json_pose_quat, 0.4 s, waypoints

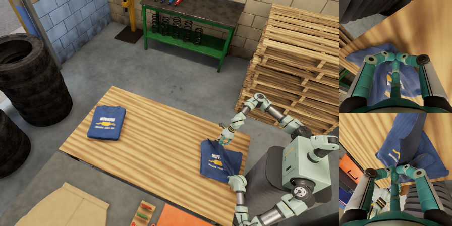R 519 -87 213, 20 31 -93, -89 -35 -30, 0, tips 0 -7 144, 7 6 144, -5 1 142. L 354 104 36, 0 -35 -94, 0 94 -35, 3, tips 0 10 142, 7 -4 142, -8 -4 143. Base. Camera 681 802 1604, 18 -58 -80, -94 -34 4
{"right": {"position": [0.519, -0.087, 0.213], "rotation": [0.187, -0.820, 0.540, 0.002], "gripper": 0.000, "thumb": [0.000, -0.007, 0.144], "index": [0.007, 0.006, 0.144], "middle": [-0.005, 0.001, 0.142]}, "left": {"position": [0.354, 0.104, 0.036], "rotation": [0.000, -0.001, -0.985, 0.175], "gripper": 0.003, "thumb": [0.000, 0.010, 0.142], "index": [0.007, -0.004, 0.142], "middle": [-0.008, -0.004, 0.143]}, "base": [0.000, 0.000, 0.000]}

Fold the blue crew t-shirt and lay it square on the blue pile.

{"right": {"gripper": 0.036, "thumb": [0.000, 0.020, 0.123], "index": [-0.025, -0.015, 0.111], "middle": [0.026, -0.015, 0.112]}, "left": {"gripper": 0.041, "thumb": [0.000, 0.031, 0.147], "index": [0.027, -0.015, 0.147], "middle": [-0.027, -0.015, 0.147]}}
